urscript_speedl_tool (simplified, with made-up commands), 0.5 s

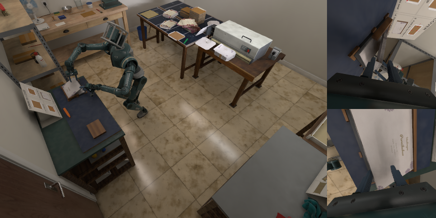R -997 1258 1353, -15 98 -12, -78 -19 -60, 51. L -871 1266 1236, -96 24 15, -27 -94 -21, 34. Base. Camera 1358, 0 80 60, 100 0 0

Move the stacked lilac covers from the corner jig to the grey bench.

right: speedl(in_tool([0.000, 0.000, 0.000, 0.00, 0.00, 0.00]), a=5)
right: rq_move(139)
left: speedl(in_tool([-0.003, 0.001, 0.080, 0.00, 0.00, 0.00]), a=5)
left: rq_move(177)
set_base([0.000, 0.000, 0.000])
